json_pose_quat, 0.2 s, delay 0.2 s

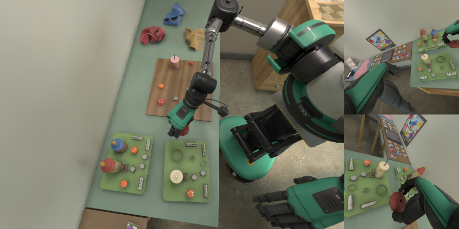R 563 -138 192, 0 0 -100, 93 36 0, 53, tips 15 10 124, 23 78 125, 6 78 126, -10 42 56, -22 42 51. L 439 152 361, 0 0 -100, -100 0 0, 96, tips 15 12 123, 21 -106 124, 4 -106 125, -13 -107 122, -28 -104 102. Base. Camera 655 30 797, -12 -37 -92, -92 39 -3
{"right": {"position": [0.563, -0.138, 0.192], "rotation": [0.000, -0.566, -0.824, -0.001], "gripper": 0.053, "thumb": [0.015, 0.010, 0.124], "index": [0.023, 0.078, 0.125], "middle": [0.006, 0.078, 0.126], "ring": [-0.010, 0.042, 0.056], "little": [-0.022, 0.042, 0.051]}, "left": {"position": [0.439, 0.152, 0.361], "rotation": [0.000, -0.707, 0.707, 0.001], "gripper": 0.096, "thumb": [0.015, 0.012, 0.123], "index": [0.021, -0.106, 0.124], "middle": [0.004, -0.106, 0.125], "ring": [-0.013, -0.107, 0.122], "little": [-0.028, -0.104, 0.102]}, "base": [0.000, 0.000, 0.000]}

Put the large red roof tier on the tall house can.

{"right": {"position": [0.616, -0.052, 0.212], "rotation": [-0.002, -0.536, -0.844, -0.005], "gripper": 0.038, "thumb": [0.015, 0.020, 0.124], "index": [0.023, 0.074, 0.125], "middle": [0.006, 0.074, 0.125], "ring": [-0.011, 0.042, 0.057]}, "left": {"position": [0.438, 0.153, 0.361], "rotation": [0.000, -0.707, 0.707, 0.000]}}
